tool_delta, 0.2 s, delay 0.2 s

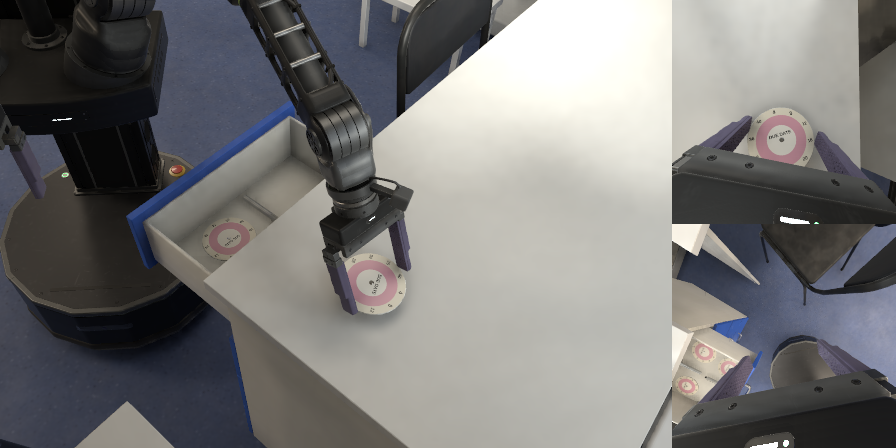R -466 655 577, 0 100 0, -100 0 -9, 110. L 88 778 511, 26 92 -28, -73 -1 -68, 107. Camera 1569, 3 78 63, 100 -3 0

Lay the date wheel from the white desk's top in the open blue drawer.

R500500500500500500500 L414460452502477493488
